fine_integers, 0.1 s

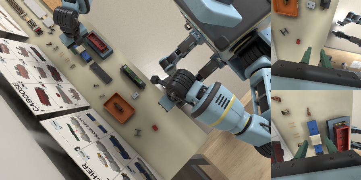R 607 -255 52, 0 0 -100, -99 -15 0, 55. L 439 204 108, 0 2 -100, -99 -15 0, 31. Camera 681 310 888, -19 -28 -94, -83 56 1
60749,-25498,5150,-23768,20452,5,5499,43890,20443,10845,-23787,20357,211,3079

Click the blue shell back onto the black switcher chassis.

60806,-25417,3151,-23754,20456,-11,5499,43900,20421,10843,-23788,20357,214,3079
